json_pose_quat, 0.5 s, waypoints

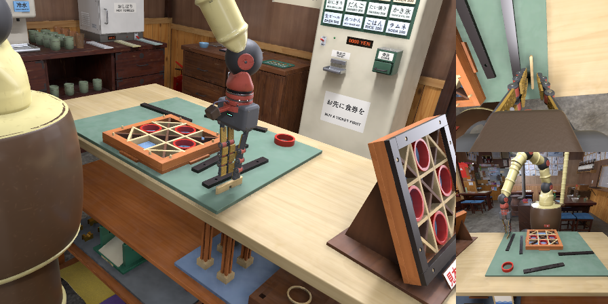R 423 -373 68, 0 2 -100, -6 -100 -2, 22. Base. Camera -249 -889 507, 71 56 -42, 65 -76 8
{"arm": {"position": [0.423, -0.373, 0.068], "rotation": [0.008, -0.999, 0.031, -0.001], "gripper": 0.022}, "base": [0.000, 0.000, 0.000]}

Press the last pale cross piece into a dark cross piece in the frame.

{"arm": {"position": [0.423, -0.373, 0.059], "rotation": [0.003, -1.000, 0.029, -0.003]}}
